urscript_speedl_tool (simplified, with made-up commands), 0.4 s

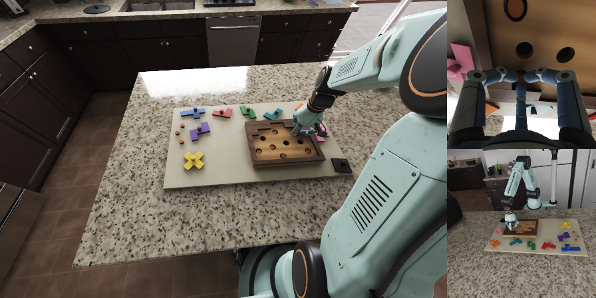R 313 511 413, 1 100 7, -94 -1 33, 13, tips 0 -15 133, 12 7 132, -13 7 132. Base. Camera 554, 0 84 54, 100 0 0

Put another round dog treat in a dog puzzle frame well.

speedl(in_tool([-0.003, -0.001, 0.004, 0.00, 0.00, 0.00]), a=5)
rq_move(255)
set_thumb([0.000, -0.008, 0.005])
set_index([0.009, 0.008, 0.006])
set_middle([-0.007, 0.004, 0.004])
set_base([0.000, 0.000, 0.000])
